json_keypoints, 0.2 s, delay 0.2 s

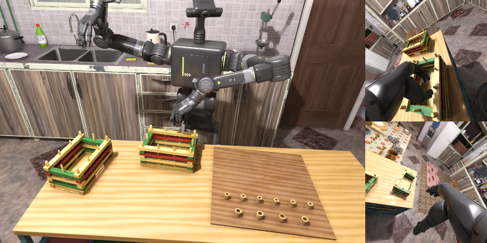R 310 -428 503, 0 0 -100, 99 -14 0, 96, tips 15 -12 123, 21 106 124, 4 106 125, -13 107 122, -28 104 102. L 384 6 174, -2 -4 -100, -52 85 -3, 25, tips 15 -26 124, 23 -66 126, 6 -66 125, -10 -40 66, -22 -39 59. Base. Camera 1331 257 806, -82 -21 -54, -26 97 2
{"right": {"points": [310.1, -428.2, 622.9, 252.5, -419.4, 503.0, 367.4, -435.9, 502.8], "thumb": [15.0, -12.0, 123.1], "index": [21.1, 105.7, 124.2], "middle": [4.0, 106.2, 125.3], "ring": [-12.5, 106.7, 121.6], "little": [-28.1, 104.4, 102.2]}, "left": {"points": [385.9, 10.7, 294.4, 372.2, 24.9, 173.9, 395.7, -13.5, 175.1], "thumb": [15.0, -26.5, 124.2], "index": [23.4, -66.4, 125.7], "middle": [6.4, -66.5, 124.9], "ring": [-10.2, -40.1, 65.6], "little": [-21.8, -39.1, 59.3]}, "base": [0.0, 0.0, 0.000]}

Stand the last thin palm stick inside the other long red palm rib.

{"right": {"points": [310.4, -428.4, 622.8, 252.8, -419.6, 503.0, 367.6, -436.1, 502.7], "thumb": [14.9, -11.9, 123.1]}, "left": {"points": [362.0, 24.6, 341.0, 338.8, 54.1, 220.1, 381.1, -15.0, 222.3], "thumb": [15.0, -6.7, 124.3], "index": [23.4, -86.5, 125.1], "middle": [6.4, -86.7, 124.9], "ring": [-10.3, -40.3, 65.0], "little": [-20.9, -39.1, 59.1]}, "base": [0.1, 0.0, 0.000]}
